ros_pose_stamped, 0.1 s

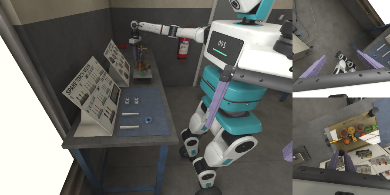R 474 -598 145, 0 0 -100, 54 84 0, 22. L 306 378 323, 0 0 -100, 76 -65 0, 128. Base. Camera 532 523 542, -11 -80 -59, -99 13 1
right_pose: {position: {x: 0.4736, y: -0.5978, z: 0.1453}, orientation: {x: 0.281, y: 0.960, z: 0.001, w: 0.001}}
right_gripper: {position: 0.0219}
left_pose: {position: {x: 0.3063, y: 0.3776, z: 0.3227}, orientation: {x: -0.909, y: -0.417, z: -0.001, w: 0.001}}
left_gripper: {position: 0.1280}
base: {forward: 0.0000, left: 0.0000, turn_left: 0.000}

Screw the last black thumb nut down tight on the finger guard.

right_pose: {position: {x: 0.4736, y: -0.5979, z: 0.1448}, orientation: {x: 0.295, y: 0.955, z: 0.001, w: 0.001}}
right_gripper: {position: 0.0144}
